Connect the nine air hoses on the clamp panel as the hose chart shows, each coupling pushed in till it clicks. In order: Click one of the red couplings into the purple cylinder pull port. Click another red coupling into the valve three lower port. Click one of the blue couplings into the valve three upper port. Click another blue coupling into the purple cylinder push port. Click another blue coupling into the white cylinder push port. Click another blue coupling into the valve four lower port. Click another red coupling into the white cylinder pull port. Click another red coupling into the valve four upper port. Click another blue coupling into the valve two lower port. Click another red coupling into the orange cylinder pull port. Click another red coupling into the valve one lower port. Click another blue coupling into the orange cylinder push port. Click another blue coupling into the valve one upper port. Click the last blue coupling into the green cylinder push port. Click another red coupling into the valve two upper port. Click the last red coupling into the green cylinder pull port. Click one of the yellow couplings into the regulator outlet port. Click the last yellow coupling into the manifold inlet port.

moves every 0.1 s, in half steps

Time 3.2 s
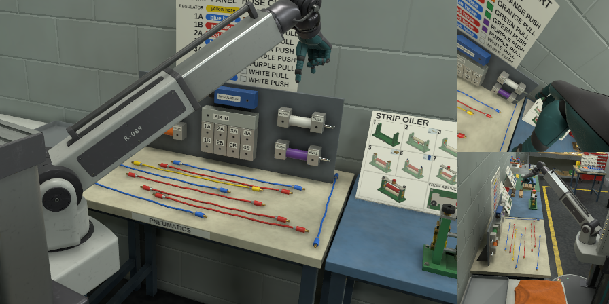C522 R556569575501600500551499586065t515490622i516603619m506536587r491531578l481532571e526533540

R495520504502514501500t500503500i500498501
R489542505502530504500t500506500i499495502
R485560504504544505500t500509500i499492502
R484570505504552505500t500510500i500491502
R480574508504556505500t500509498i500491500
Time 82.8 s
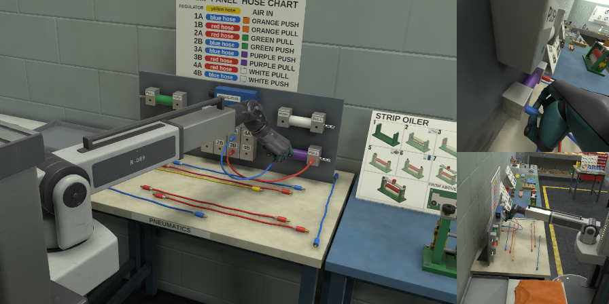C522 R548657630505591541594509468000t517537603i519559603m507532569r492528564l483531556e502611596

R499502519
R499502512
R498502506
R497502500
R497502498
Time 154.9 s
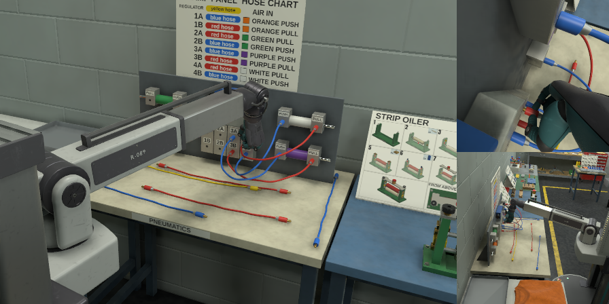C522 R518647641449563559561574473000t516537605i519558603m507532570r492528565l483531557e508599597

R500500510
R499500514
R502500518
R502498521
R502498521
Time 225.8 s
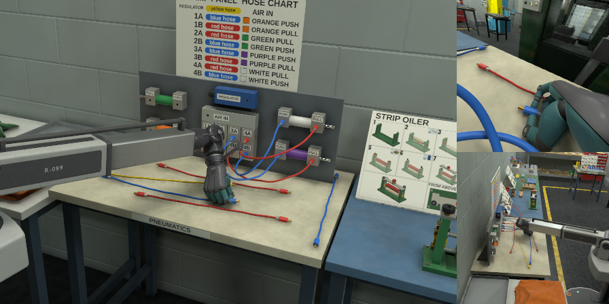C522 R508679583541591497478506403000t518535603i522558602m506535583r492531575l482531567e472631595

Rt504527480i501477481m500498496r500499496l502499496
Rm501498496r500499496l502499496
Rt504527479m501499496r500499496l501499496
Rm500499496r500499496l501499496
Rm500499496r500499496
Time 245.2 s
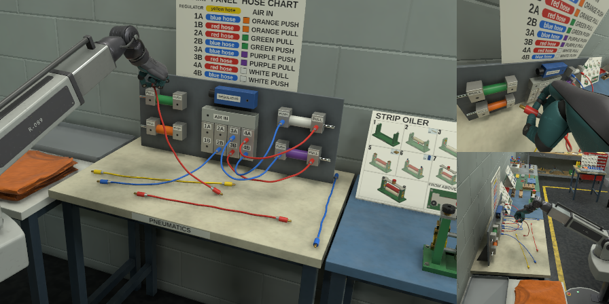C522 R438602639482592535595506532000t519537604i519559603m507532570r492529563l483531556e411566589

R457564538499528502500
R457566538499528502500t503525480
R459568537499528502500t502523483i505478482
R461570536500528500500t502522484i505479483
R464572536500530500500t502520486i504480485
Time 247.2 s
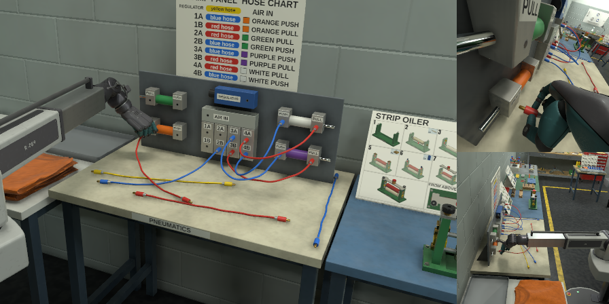C522 R426657673505593537593509465000t518536604i520559603m507532569r492529563l483531555e391610637

hold
R504498498
hold
hold
hold
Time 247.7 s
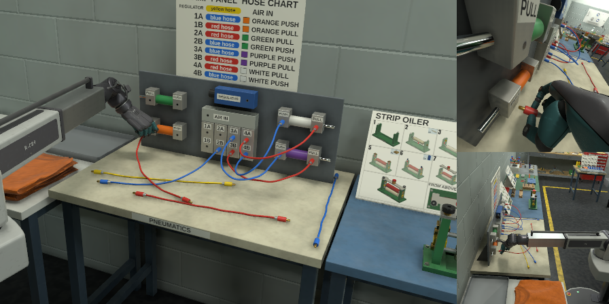C522 R426657673505593537593509465000t518536604i522559603m507532569r492529563l483531556e391610636

R502500501497502500500
R503500502495506504500
R504500505495506504500
R505502506496504502500
R505502504497502500500
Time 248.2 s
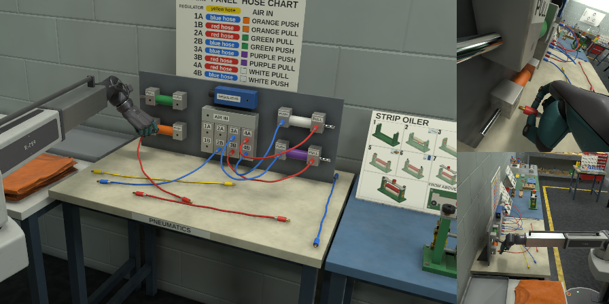C522 R427657674505594534592509461000t518536604i522559603m507532569r492529563l483531556e392610640

R502500501497502500500
Rt503513493m500500501
hold
hold
hold
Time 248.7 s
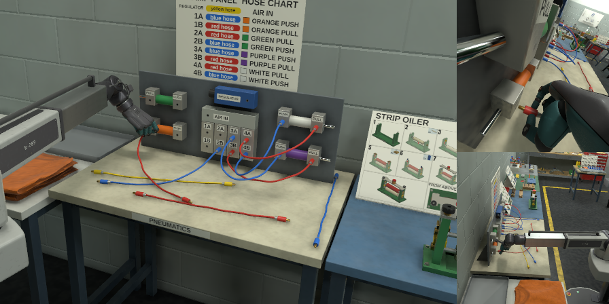C522 R427657674505594533592509461000t519536604i522559603m507532570r492529563l483531556e392609641

R503500500
hold
hold
hold
hold
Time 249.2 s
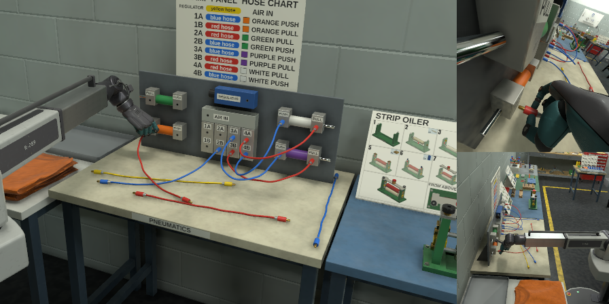C522 R427657674505594533592509461000t519536604i522559603m507532570r492529563l483531556e392610641

hold
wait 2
R502500501
R500500503
R502500504
R504498505
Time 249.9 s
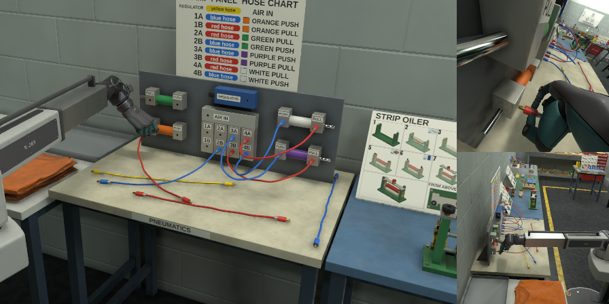C522 R427657675505594533592509461000t519536604i522559603m507532570r492529563l483531556e392610641

R504498505
R503498507
R501500508
R503500510
R503500512t504516490i501484489l501500501
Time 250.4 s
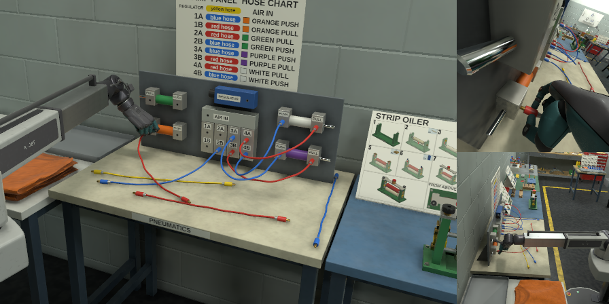C522 R427657676505594533591509460000t519536604i522559603m507532570r492529563l483531556e392609643

R503500512t504519488i501482487
R503500512t505521485i503481485
Rt505524483i505479484
Rt505526481i506478482
Rt505527480i506477481
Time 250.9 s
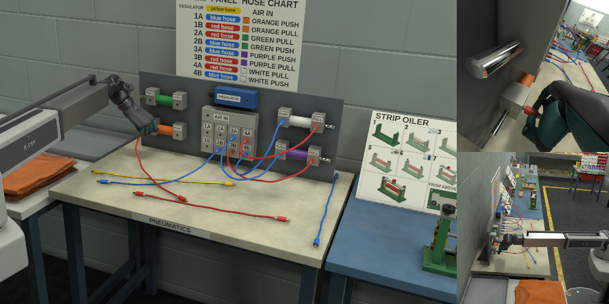C522 R427657677505594533591509461000t519536604i519558603m507532570r492529563l483531556e392609644

hold
R505502506t505527479
R507502510
R509502514
R510502517
R509504519t504526479i506477480
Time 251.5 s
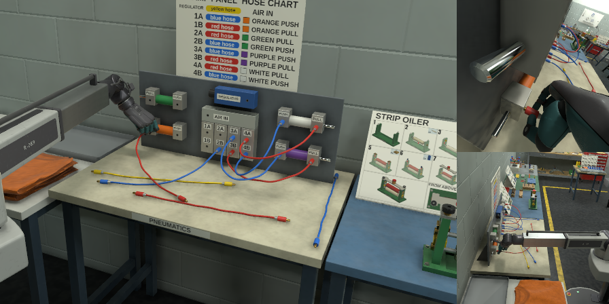C522 R427656678505594533591509460000t518536604i519558603m507532570r492529563l483531556e393609645

R508504520
R505502516
R504502515
hold
R504502508
R503502502
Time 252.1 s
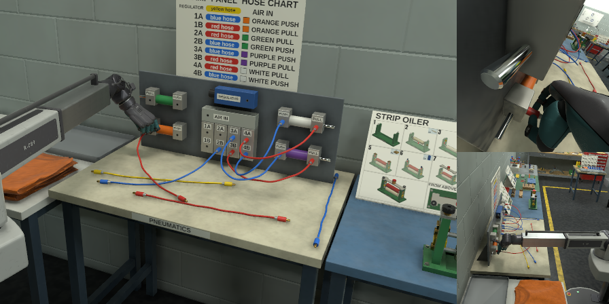C522 R428656679505594533591509460000t516537604i519558603m507532570r492529563l483531556e393610646

R502504497
R500502493
R500502493
hold
Rt503526478
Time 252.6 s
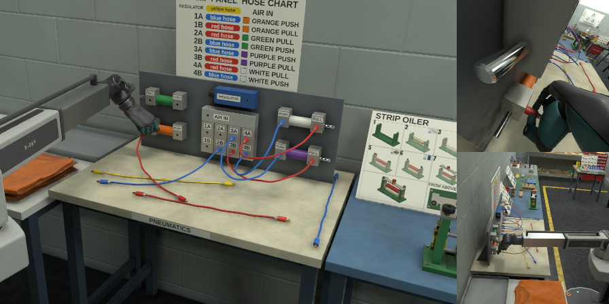C522 R427657679505594533592509461000t518536605i519558603m507532570r492529563l483531556e393609645

hold
Rt502521484i504482486r500500499
R502502497t501508495i501493496r500500499
Rt501500500i500501500r499500500l499500500
Rt501499500r499500500l500500499
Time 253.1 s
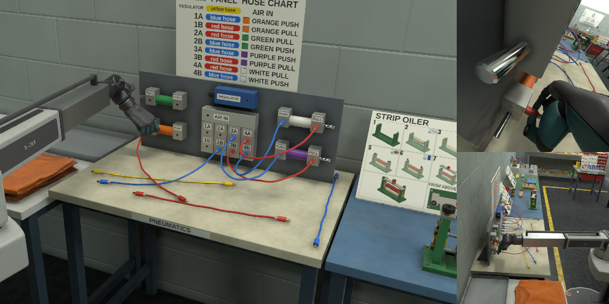C522 R428657679505594533592509461000t517536605i519559603m507532570r493529563l483531556e393609645

Rr500500499l501500500
Rt500499499i500500499r501500500l501500500
R504496498t500497499i500502500
R501478488502502501500t499494500i499505501m500501505r500500503l500500502
R499454474502508501500t499494500i499505502m499501510r499499506l500500509
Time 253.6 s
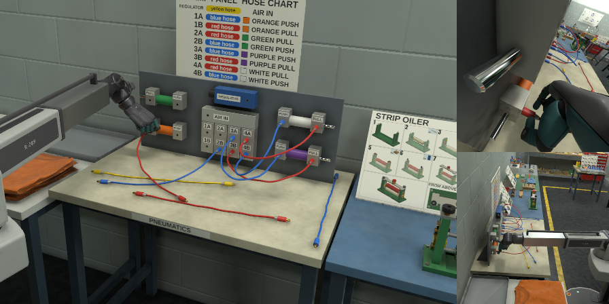C522 R427654677505594533591509460004t518530605i519564603m507532573r493529565l483531557e393608644

R500434453504520501500t499498499i499503502m499503513r499501509l500499509
R505422435506530502500t500501499m499503510r499501506l499501507
R522432415506536502500m500501503r499501503l500501503
R542446402504538501500m500501503r500501503l500501502
R559464395504534501500m500501503r500501503l500501502
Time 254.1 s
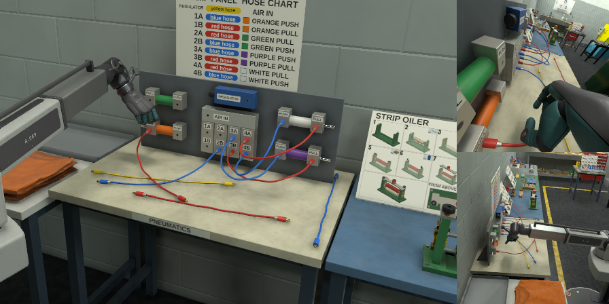C522 R433638657514593535576513437006t518530604i518566605m507535584r492530574l482531566e395594632

R567474393504530501500r500501503l500501502
R576482392503526500500r499501503l500501505
R579488394503522500500
R581494395503520500500
R579496402501518498500
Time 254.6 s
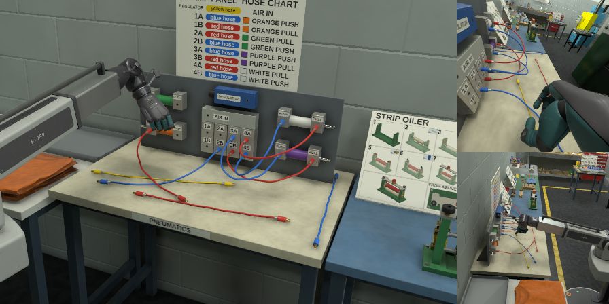C522 R453634629521591536562516423006t518530604i518566605m507536586r491531579l482532570e411590610

R568498416501514498500
R557500432500510500500
R533500462
hold
hold
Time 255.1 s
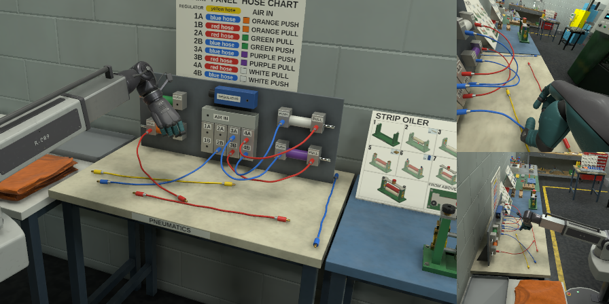C522 R462634618523591535557516420006t518530604i518566605m507536586r491531579l482532570e420590599

hold
hold
hold
R502502501
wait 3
B501503500
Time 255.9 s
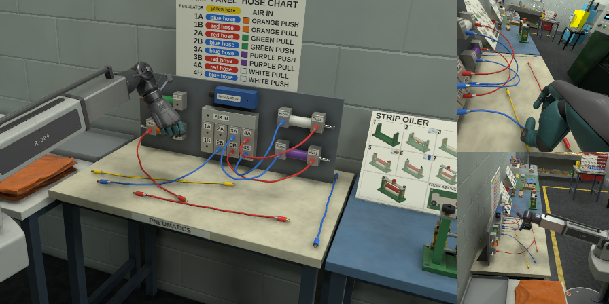C522 R462634618523591534557516419006t518530604i518566605m507536586r491531579l482532570e420590599

B502512500
R500500503 B504526500
B506540500
B508550500
B510558500
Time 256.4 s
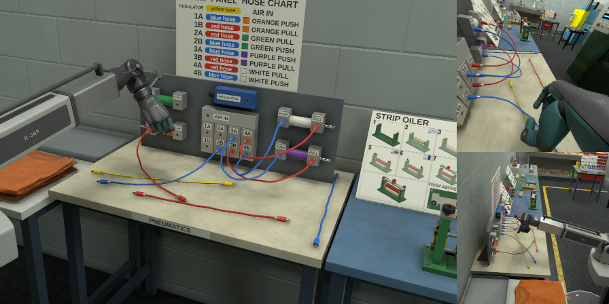C522 R451634628523591534557516420006t518530604i518566605m507536586r491531579l482532570e408590610

B510561500
B510563499
B510562499
B509555500
B508546500
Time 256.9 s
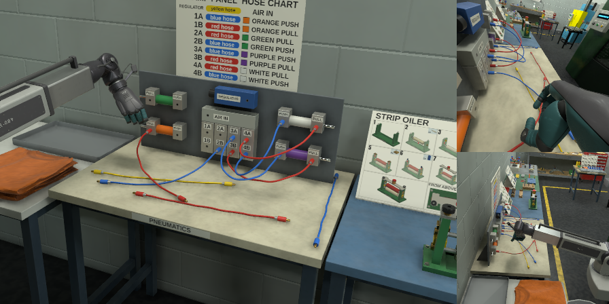C522 R426634648524591534557515419006t518530604i518566605m507536586r491531579l482532570e384590630

B506535500
B503521500
hold
hold
hold
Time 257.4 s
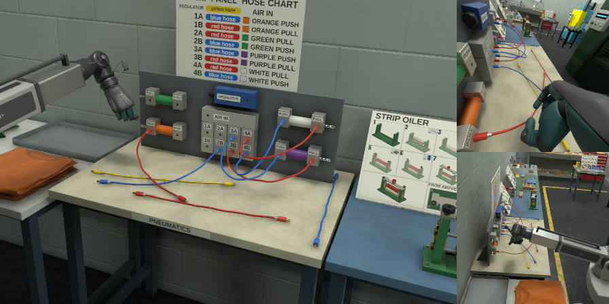C522 R419634654523591534557516419006t518530604i518566605m507536586r491531579l482532570e377590636

hold
R515508476498512499500
R533518445498524499500
R549526422498534499500
R557530411497540498500
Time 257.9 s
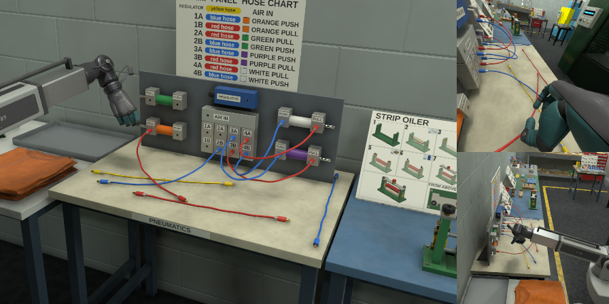C522 R425637645529591530545515412006t518530604i518566605m507536586r491531579l482532570e382593632

R562534407497544498500
R564536405497544498500
R566538405494546498500
R566538409494544498500
R569540412494544498500
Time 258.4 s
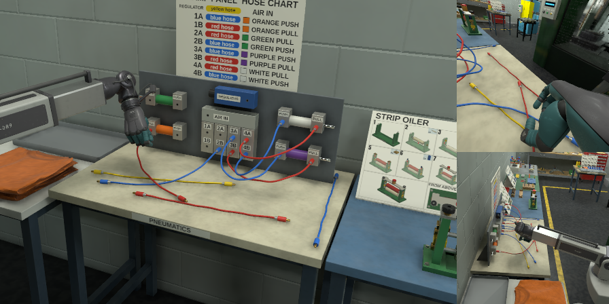C522 R442646620539591514508512401006t518530604i518566605m507536586r491531579l482532570e400602621

R568542413496544499500
R565544416496544499500
R563546420494542501500
R561546426494538501500
R557548435496536499500
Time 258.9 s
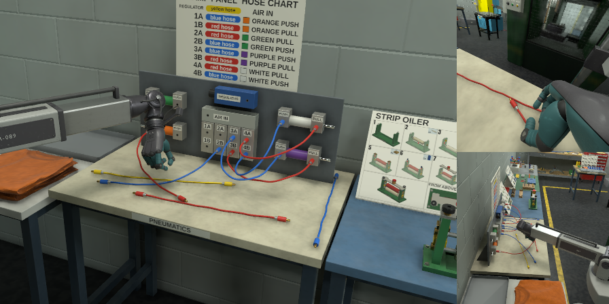C522 R457657599541591497474508404006t518530604i518566605m507536586r491531579l482532570e424612611

R552550441496532499500
R545554448497528500500
R533554462497522500500
R520548475499514502500
R510528490
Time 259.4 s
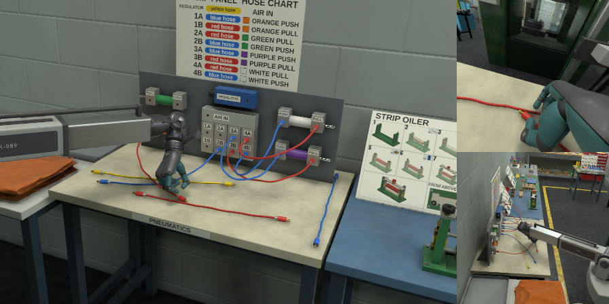C522 R469671585538591484450506414006t518530604i518566605m507536586r491531579l482532570e440625605

hold
hold
hold
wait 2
R499500502
hold
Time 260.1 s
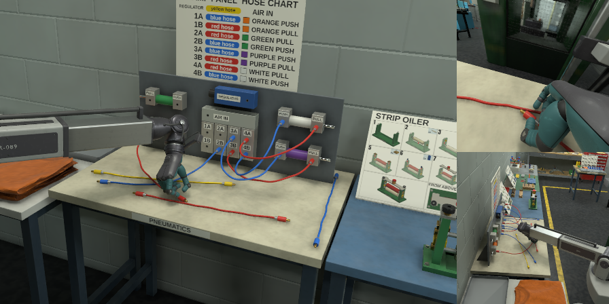C522 R469673585538591484450506414006t518530604i518566605m507536586r491531579l482532570e440626605

hold
hold
R502506501t500503500i501496499
R499512502t500505500i501495499
R499514502498500499500
R499510502i500495499
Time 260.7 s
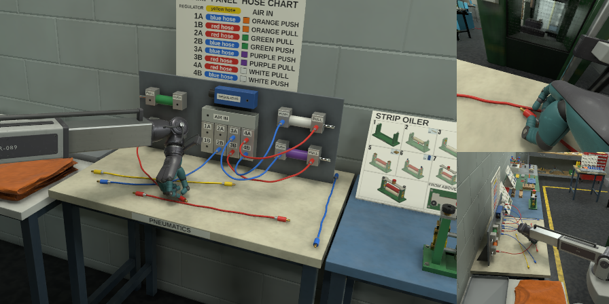C522 R469675585538591483450505414000t518534604i519561604m507536586r491531579l482532570e440627605

R500510500
R500510500t500502500
R500510500t500500499i500498499
R500508503t500503498i501496498m500500498r501499497l501500499
R505506511t500505497i501494498m500499497r501499496l501499497
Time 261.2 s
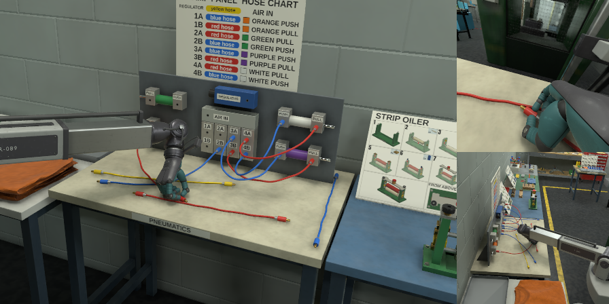C522 R469677585538591483450505414000t518534604i519558603m507536586r491531578l482532570e440629605

R509504521t500506497i501494498m500499496l501499497
R512502528t500506496i501493497m500498496r500499496l501499497
R512504528t500507496i501492496m500499496r500499496l501500497
R512504528t500507495m500499496r500499496
R510504527t500508495i502491495m500499496r500499496l501500497
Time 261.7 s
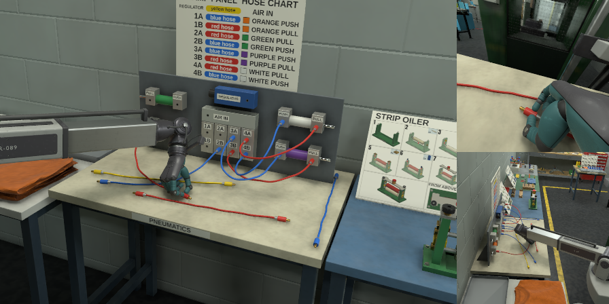C522 R471677591538591483449505414000t518535604i519558604m507534579r492529572l483531564e443629610

R507504517m500499496r500499496l501500497
Rt501509494i502490494m500499496r500499496l501500497
Rm500499496r500499496l501500497
Rm500499496r500499496l500500497
R500504503t501508496i502491495
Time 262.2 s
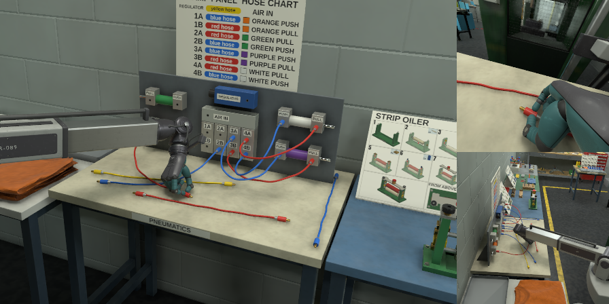C522 R472677593538591483450505414000t518535604i519558604m507532573r492528567l483531559e443629612

R500500503t500504498i501496498m500501500r500501500l501500500
R502496501t499500500i500501500m500501502r500501502l500500502
R502490501t500499499
R502488501i499501500r500500501
R500486503t500497500i499503501m500501503r500500503l500500502
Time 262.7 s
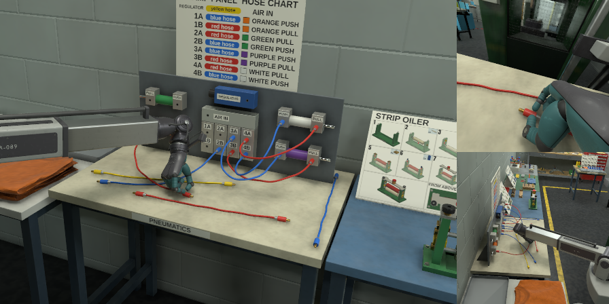C522 R472675593538591483450505414000t518535604i519559604m507533574r492529569l483531560e443628612

R500484500t500494500i499506501m500502505l500500505
R500488500t500496500m500502509r499502507l500501507
Rl500501507
Rm499501505r499502505l500501506
Rm499501503l500501502
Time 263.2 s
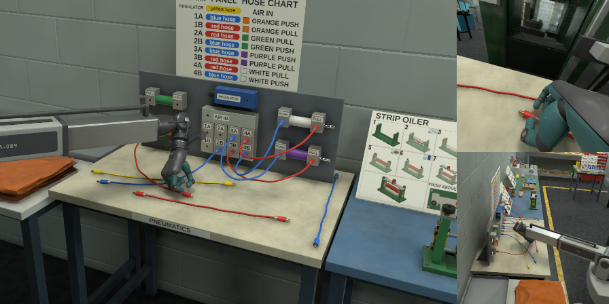C522 R472673593538591483450505414006t518530604i518565605m506535584r491531578l482532569e443626612

Rm500501503l500501502
R501508498502492501500
R501520496502482501500
R499528494502480501500l500500501
R500526497500486500500
